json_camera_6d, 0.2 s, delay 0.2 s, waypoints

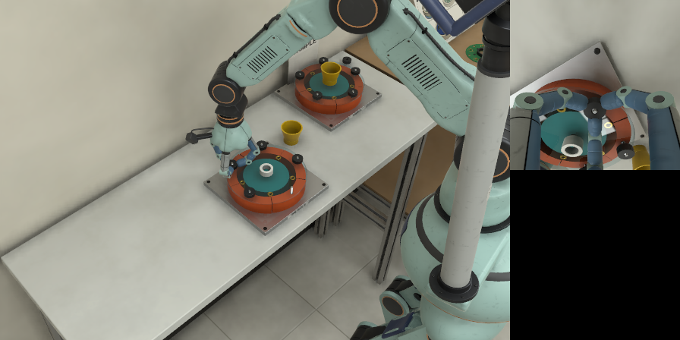R -54 -7 1451, 0 70 72, 27 -69 67, 19, tips 0 -18 131, 16 7 131, -15 9 131. Base. Camera 1932, 1 -69 -72
{"arm": {"position": [-0.054, -0.007, 1.451], "rotation": [-0.962, -0.196, 0.192, 0.275, -0.691, 0.669], "gripper": 0.019, "thumb": [0.000, -0.018, 0.131], "index": [0.016, 0.007, 0.131], "middle": [-0.015, 0.009, 0.131]}, "base": [0.000, 0.000, 0.000]}

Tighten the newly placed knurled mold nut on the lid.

{"arm": {"position": [-0.054, -0.008, 1.450], "rotation": [-0.938, -0.247, 0.242, 0.346, -0.673, 0.653], "gripper": 0.005, "thumb": [0.000, -0.009, 0.126], "index": [0.001, 0.005, 0.122], "middle": [-0.006, -0.004, 0.122]}, "base": [0.000, -0.001, 0.000]}
